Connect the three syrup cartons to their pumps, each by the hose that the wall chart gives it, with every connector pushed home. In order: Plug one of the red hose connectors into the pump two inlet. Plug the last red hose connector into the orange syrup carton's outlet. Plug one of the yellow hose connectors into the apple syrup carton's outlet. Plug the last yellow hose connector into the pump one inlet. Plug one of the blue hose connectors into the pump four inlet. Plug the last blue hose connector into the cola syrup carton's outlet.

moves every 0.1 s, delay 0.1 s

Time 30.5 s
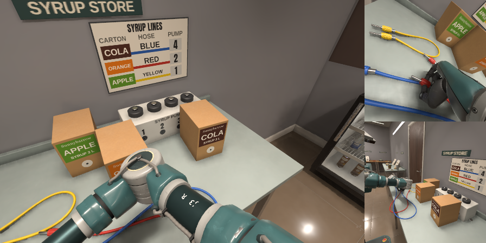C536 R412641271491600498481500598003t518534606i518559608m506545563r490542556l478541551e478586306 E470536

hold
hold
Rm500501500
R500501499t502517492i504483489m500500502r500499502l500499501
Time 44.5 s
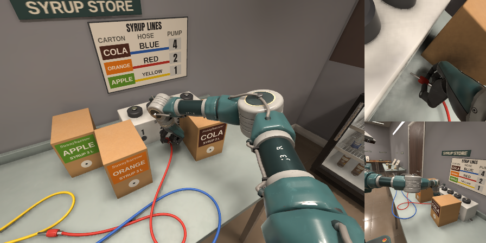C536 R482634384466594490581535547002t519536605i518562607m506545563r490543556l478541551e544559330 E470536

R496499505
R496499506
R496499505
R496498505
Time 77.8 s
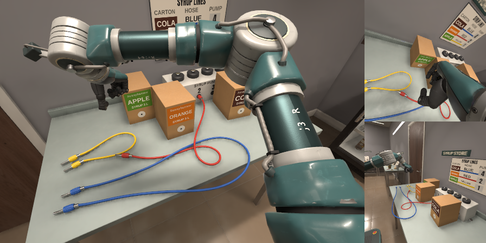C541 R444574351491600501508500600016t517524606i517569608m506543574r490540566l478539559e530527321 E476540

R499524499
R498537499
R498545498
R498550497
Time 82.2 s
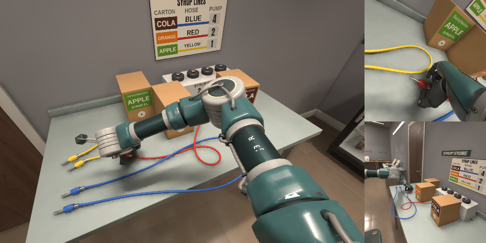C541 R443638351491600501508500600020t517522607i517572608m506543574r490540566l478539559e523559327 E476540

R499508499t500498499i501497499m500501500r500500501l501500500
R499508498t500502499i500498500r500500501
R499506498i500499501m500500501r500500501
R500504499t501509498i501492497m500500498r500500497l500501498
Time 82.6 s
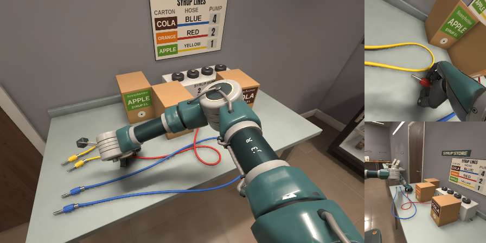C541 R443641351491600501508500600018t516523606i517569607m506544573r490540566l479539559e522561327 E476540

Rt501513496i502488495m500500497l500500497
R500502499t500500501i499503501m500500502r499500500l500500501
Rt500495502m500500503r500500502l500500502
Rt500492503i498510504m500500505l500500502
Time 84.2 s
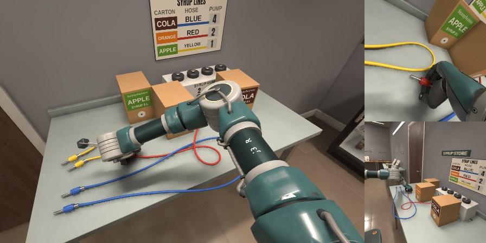C541 R443641351491600501508500600003t518533605i519559606m506543571r490540564l479539557e522561327 E476540

R500489498499502500500m500500497r500500497l501501497
R501477498498505500500m500500497
R505463498496509500500m500500497r500500497l500500498
R512456497494513500500i505479486m500500497r500500497l500500498
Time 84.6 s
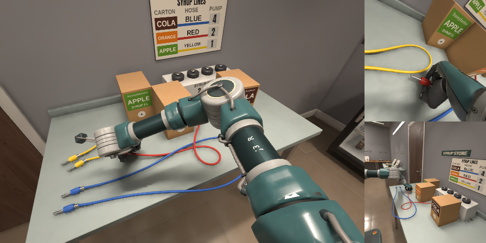C541 R444633351491600498515503599002t518534605i518559607m507544568r490540561l479540554e524557327 E476540

R521460495493516500500
R530471493493517501500m500500497r500501497l500501498e522482500
R538483492492517501500e529488500
R542491492492517502500e535497500
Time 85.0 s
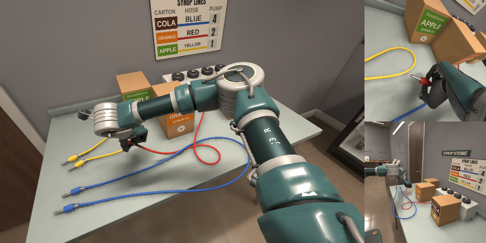C541 R456620348488599490537514592002t518534605i518559607m507544564r491541557l479540552e533549327 E476540

R545497493492517502500i505479486m500501498r499501499l500501499e537503499
R546500494493518502500e539504497
R546500496493518503500e542502494
R545500497493517504500m500501500r500502499
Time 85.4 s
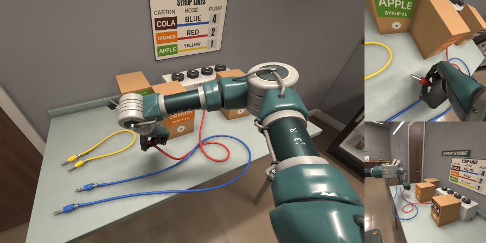C541 R475619346480597484558525577003t518534605i518559607m507545563r490542556l478541551e550550326 E476540

R546500498493517504500
R547500500493517504500
R546500501494517505500
R545502501495517505500
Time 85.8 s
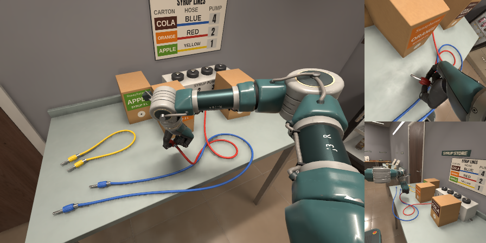C541 R494619346469593481573536558003t518534605i518559607m507545563r490543556l478541551e569552320 E476540

R542506501495517505500
R538510501495517506500
R525519504495516506500
R511526507496515505500
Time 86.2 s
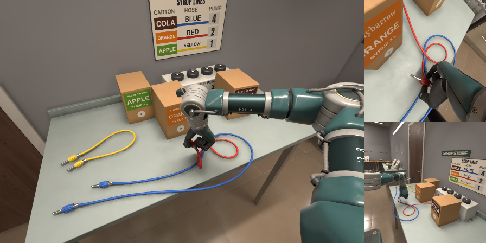C541 R508624348456588484581547535003t518534605i518559607m507545563r490543556l478541551e583556313 E476540

R500525510498510503500
R495518511500505501500e493504505
R495509507e493501505
R498503502e496498502
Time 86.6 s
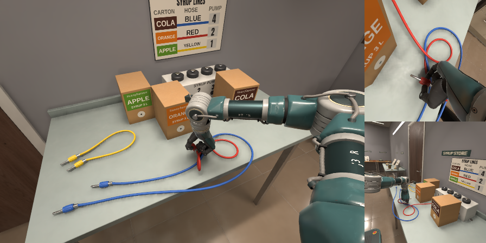C541 R508633352452587487583549526003t518534605i518559607m507545563r490543556l478541551e581559314 E476540

Re500500500
hold
hold
R495499508502499501500
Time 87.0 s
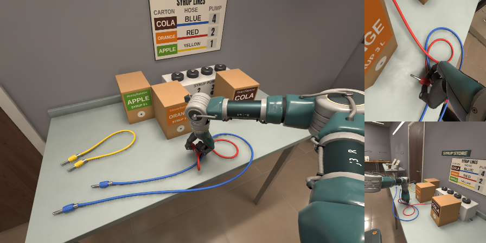C541 R508632353452587487583549526003t518534605i518559607m507545563r490543556l478541551e580558314 E476540

R490499518503499502500
R487498524504498502500
R487498525504498501500
R490497521504499501500
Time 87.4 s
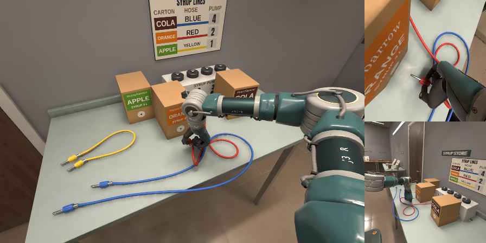C541 R503632362451586489581550530003t518534605i518559607m507545563r490543556l478541551e575559317 E476540

R492498516503499501500
R494498511
R494499509501500500500
R495500508
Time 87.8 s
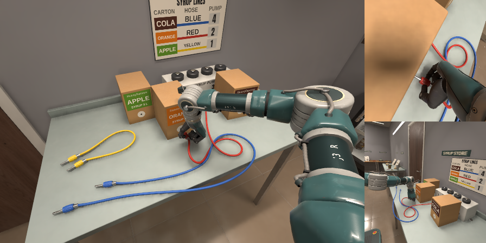C541 R501631368450586491581550532003t518534605i518559607m507545563r490543556l478541551e572559319 E476540

R496500507
R497499505
hold
hold
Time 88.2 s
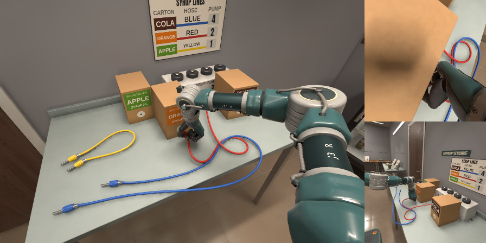C541 R500632370450586491581550532003t516534605i518559607m507545563r490543556l478541551e569560321 E476540

R500497497
R503496491
R506497485
R508499481
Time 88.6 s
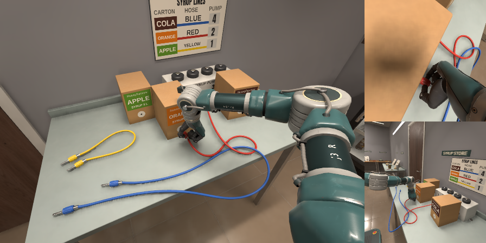C541 R501632366450586492581550532003t517534605i518559607m507545563r490543556l478541551e573559318 E476540

R507499482
R505500486e508497495
R502500492
R501499496
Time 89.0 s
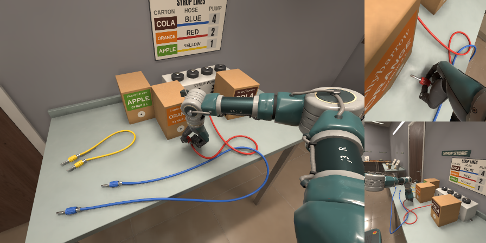C541 R504632361450586492581550532003t517534605i518559607m507545563r490543556l478541551e577558317 E476540

R500499497
hold
hold
hold
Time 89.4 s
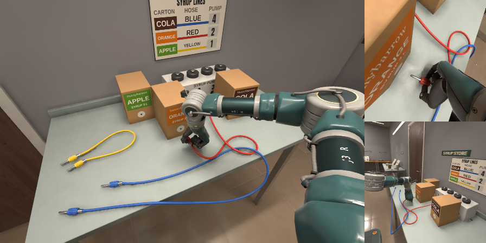C541 R504632361450586491581550532003t517534605i518559607m507545563r490543556l478541551e577558316 E476540

hold
hold
Rt503519490i505478485
hold
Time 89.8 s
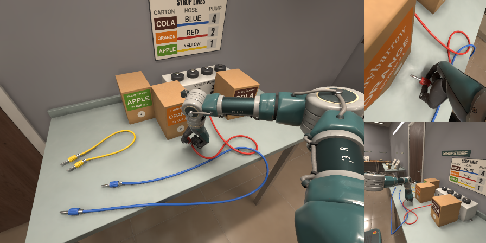C541 R504632361450586491581550532003t517534605i518559607m507545563r490543556l478541551e577558316 E476540

hold
R496500506498500499500
R492501513495501499500
R491500514495501499500
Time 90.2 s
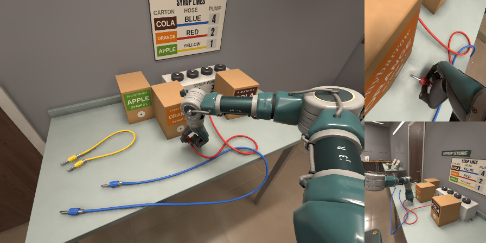C541 R502632364451586489581550530003t518534605i518559607m507545563r490543556l478541551e573559318 E476540

R493499511
R495499508500500499500
R496499507500500499500
R496499506
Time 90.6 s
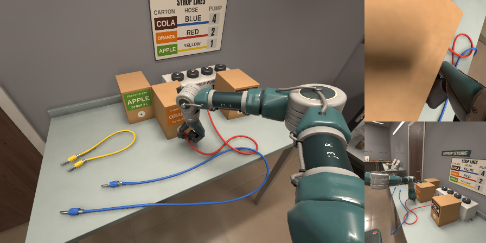C541 R500632368452587487582550529003t518534605i518559607m507545563r490543556l478541551e569559321 E476540

R496499505
R498499503
hold
hold
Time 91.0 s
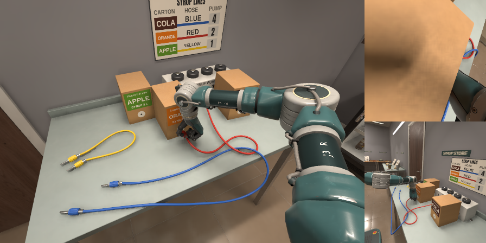C541 R499632370452587487582550529003t518534605i518559607m507545563r490543556l478541551e567559321 E476540

hold
R497500503502503501500
R495500507504506501500
R494500508505508501500
R495499508505508502500
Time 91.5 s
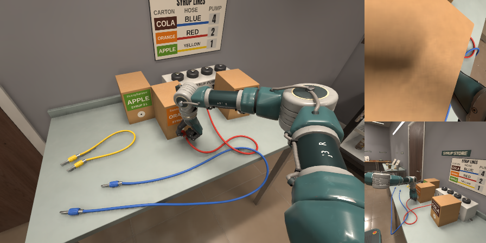C541 R498632372451587492583549526003t517534605i518559607m507545563r490543556l478541551e566559322 E476540

R495499507504506502500
R495499507504503499500
R495499507506501490500
R496499507510500480500
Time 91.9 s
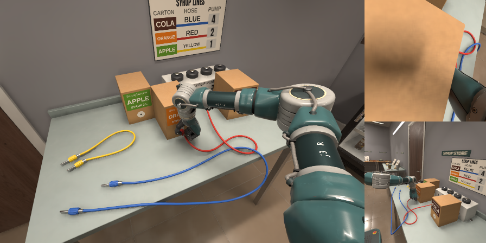C541 R497632375451587501585547523003t515534605i518559607m507545563r490543556l478541551e563559324 E476540

R495499506512500475500
R496499505512500477500
R496499506503500495500
R496499505494500514500
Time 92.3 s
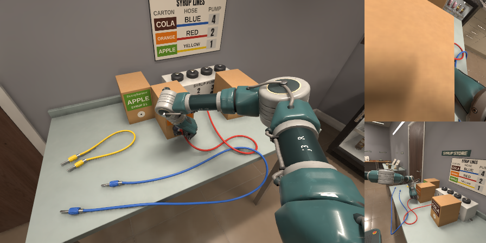C541 R498633376480597514595516527003t515534605i518559607m507545563r490543556l478541551e554557326 E476540

R497498505489500524500e528504492
R498498504490499523500t506518491i505479484e526505492
R497498505498499506500e504501499
R497498505507500486500e480494506
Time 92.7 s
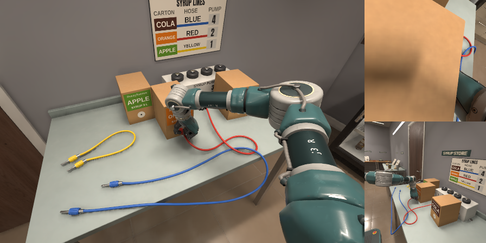C541 R496633376453588502586545523002t515534605i518559607m507545563r490543556l478541551e561559324 E476540

R496498505512500476500
R496498505511500478500
R496498505503500495500
R497498505494500514500
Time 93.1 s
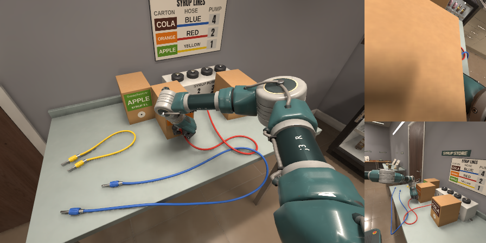C541 R497633378479597514595516527002t516534605i518559606m507545563r490543556l478541551e552557327 E476540

R498498504489500524500
R498497504489500524500t507519491i505480487
R498497504493500516500
hold
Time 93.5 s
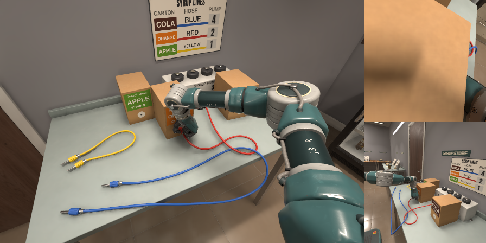C541 R496633378452588501585547522003t516534606i519558606m507545563r490543556l478541551e562560324 E476540

hold
R499497499499497500500t507520489
R501496496498495500500
R501496495497496500500
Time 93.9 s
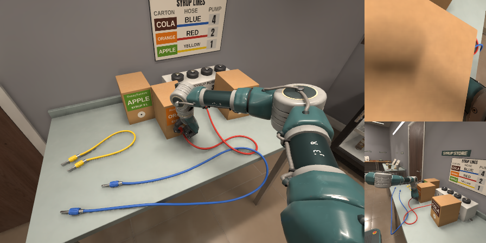C541 R496633377450586498584549524003t517533606i519558606m507545563r490543556l478541551e563560323 E476540

R501497495497497500500
R501497495
hold
hold
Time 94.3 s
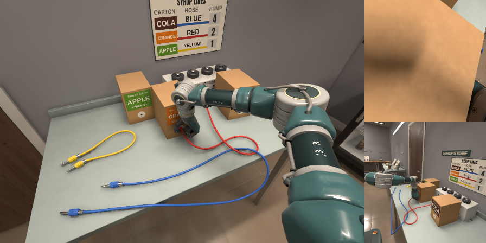C541 R496633375450586493583550525003t519533606i519558606m507545563r490543556l478541551e564560322 E476540

R500497498t503516492i503485492
R499498499t501506498i501494498
R499498499t500499500i500499500
R501497499i500501500
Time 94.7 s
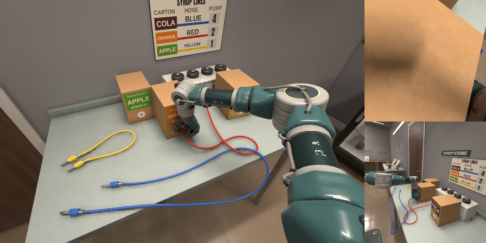C541 R496632376450586493583550525005t518532607i518559607m507545563r490543556l478541551e563560322 E476540

R505489497500500499500t501498500i500501499
R511478496500499499500t501498500i500501499
R513464495501497500500t500495500i499504499m500499502r500499501l500499501
R510455495501494499500t499493500i499508500m500499505r500499502l501498503
